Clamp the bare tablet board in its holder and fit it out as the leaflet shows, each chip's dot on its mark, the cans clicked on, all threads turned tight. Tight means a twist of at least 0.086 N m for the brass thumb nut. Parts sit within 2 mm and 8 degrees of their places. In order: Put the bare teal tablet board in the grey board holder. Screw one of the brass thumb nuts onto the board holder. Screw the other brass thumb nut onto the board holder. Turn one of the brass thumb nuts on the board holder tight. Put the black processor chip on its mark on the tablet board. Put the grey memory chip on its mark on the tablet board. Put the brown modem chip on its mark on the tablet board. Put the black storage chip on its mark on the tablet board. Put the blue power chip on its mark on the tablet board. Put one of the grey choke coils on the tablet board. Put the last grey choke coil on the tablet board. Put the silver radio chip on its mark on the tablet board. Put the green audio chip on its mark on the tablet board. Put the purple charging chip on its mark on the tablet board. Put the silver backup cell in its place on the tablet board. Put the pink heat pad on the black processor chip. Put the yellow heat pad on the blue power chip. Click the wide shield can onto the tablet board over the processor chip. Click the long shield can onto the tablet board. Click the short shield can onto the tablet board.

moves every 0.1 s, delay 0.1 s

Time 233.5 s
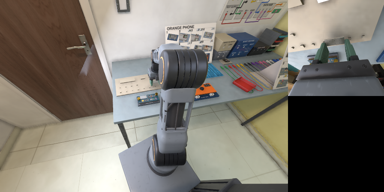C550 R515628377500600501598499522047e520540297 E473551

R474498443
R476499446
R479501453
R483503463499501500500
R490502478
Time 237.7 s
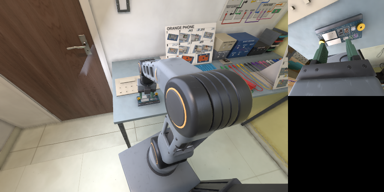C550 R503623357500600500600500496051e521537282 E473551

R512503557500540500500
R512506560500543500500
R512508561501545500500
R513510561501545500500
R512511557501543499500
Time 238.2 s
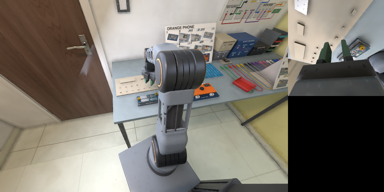C550 R510627387500600499569500427031e518544310 E473551

R511511553501539499500
R509511547501533500500
R508511538501525500500
R505507522501515500500
hold
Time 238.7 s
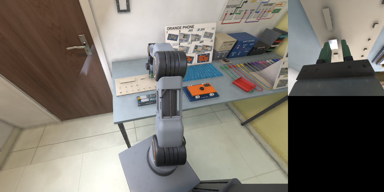C550 R515632408500600500523500403031e519555328 E473551

hold
hold
R499504501
R499508501
R500508501
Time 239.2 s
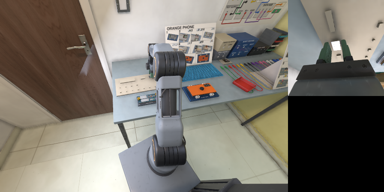C550 R515634409500600500522500403031e519556328 E473551

R500505500
hold
R500501500
hold
hold
R500500500500500500489
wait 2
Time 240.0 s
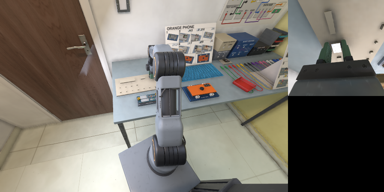C550 R515635409500600500522500403031e519556329 E473551

hold
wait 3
R500500500500500500495
hold
hold
R500492500
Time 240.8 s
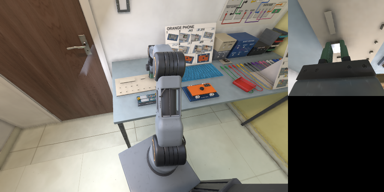C550 R515635409500600500522500403023e519556329 E473551

R500485497
R499486485
R497492472
R496493459499501500500
R496493449499501500500
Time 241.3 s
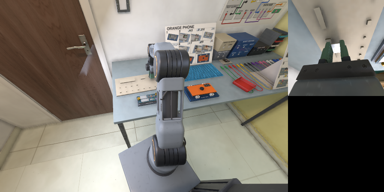C550 R513629396500600500522500402023e519549319 E473551

R495494442
R495495439
R495497441499501500500
R496498444
R497501453
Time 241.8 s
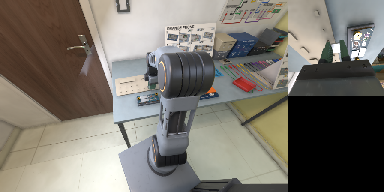C550 R511627369500600500521500402023e520539293 E473551

R497503462
R498502479
R499501493
R500500500
R500500500
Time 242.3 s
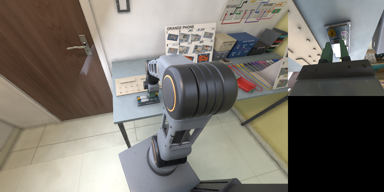C550 R510628358500600500521500402023e521538284 E473551

R500500500
R500506500
R500510500500500500492
R500509500
R500506501
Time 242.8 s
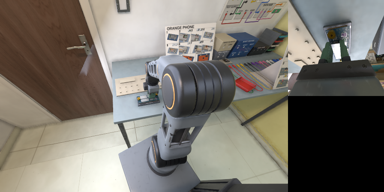C550 R510631358500600500521500402023e520538286 E473551

hold
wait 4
R500502500
R500504500
R500504500
hold
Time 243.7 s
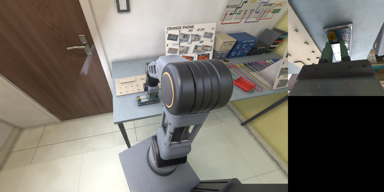C550 R510632359500600500521500402023e520538287 E473551

hold
R500501500
R500499500
hold
hold
R500499500500500500515
R500499500500500500506
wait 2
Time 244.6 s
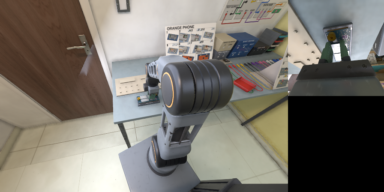C550 R510632359500600500521500402028e520538287 E473551

R500500500
hold
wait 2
R499490500500481500500
R497480501500460500531
R495470501500447500500
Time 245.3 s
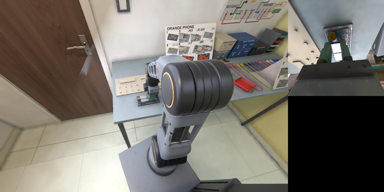C550 R510629359500600500538500408029e521538284 E473551

R493466501500443500500
R492463502500441500500
R491464502500441500500
R491470502500445500500
R491476502500452500500
